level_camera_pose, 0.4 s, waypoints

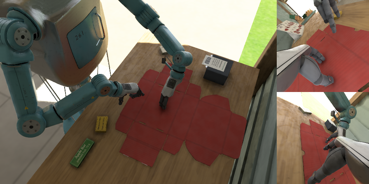R -32 849 571, 10 99 5, 92 -11 37, 69, tips 15 -12 123, 16 101 125, 6 44 74. L 131 892 590, 0 100 0, 44 0 90, 58, tips 15 -10 124, 21 -83 125, 4 -84 125. Base. Camera 1689, 0 81 58, 100 0 0
R492712393510599505592489537069t500500500i500500500m500500500 L533723397500600500544500590058t500500500i500500500m500500500 B500500500

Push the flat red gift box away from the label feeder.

R496715397510600501599490509069i500504499m500500499 L533726398500600501544500590059t501500500i500500501
